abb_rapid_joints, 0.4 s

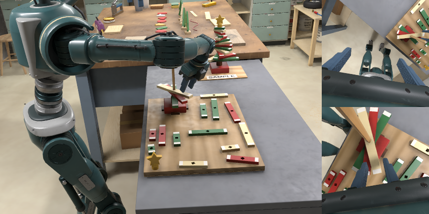R joints 93 49 -106 92 -64 67 -73, 467 -185 136, -13 41 -90, 96 29 -1, 36. L joints 114 30 -75 94 -65 114 -107, 401 112 430, 0 0 -100, 0 -100 0, 110. Torso joints 458. Base. Camera -139 -1273 708, 36 81 -47, 90 -44 -7
T_ROB_R: MoveAbsJ [92.5,49.4,-106.0,92.0,-63.5,66.9,-72.5], vmax, fine, tool0;
T_ROB_R: g_MoveTo 35.9;
T_ROB_L: MoveAbsJ [113.8,29.6,-75.0,94.2,-65.4,113.7,-107.3], vmax, fine, tool0;
T_ROB_L: g_MoveTo 110.0;
Set_torso [457.7];
Set_base [0.0,0.0,0.0];

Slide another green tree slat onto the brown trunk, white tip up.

T_ROB_R: MoveAbsJ [91.0,51.2,-105.1,85.8,-61.1,62.5,-66.6], vmax, fine, tool0;
T_ROB_L: MoveAbsJ [113.6,29.7,-75.1,94.5,-65.5,113.5,-107.2], vmax, fine, tool0;
Set_torso [459.5];
